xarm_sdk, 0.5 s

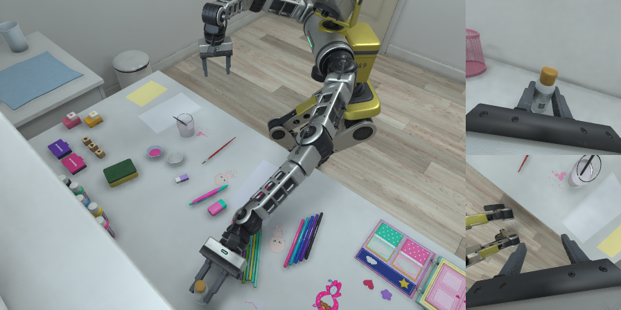R 463 105 174, 0 0 -100, 99 12 0, 70. L 507 837 53, 58 78 -22, 80 -60 0, 32. Camera 430 1083 837, -1 -65 -76, -100 3 -1
right.set_servo_cartesian([463.4, 105.2, 173.6, -179.8, -0.1, 97.0])
right.set_gripper_position(538)
left.set_servo_cartesian([507.4, 837.2, 53.0, 179.2, -77.2, 54.3])
left.set_gripper_position(246)

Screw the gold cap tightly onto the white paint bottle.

right.set_servo_cartesian([463.3, 105.2, 173.6, -179.8, -0.1, 97.1])
left.set_servo_cartesian([508.2, 837.4, 48.0, 179.3, -77.1, 54.0])
left.set_gripper_position(185)
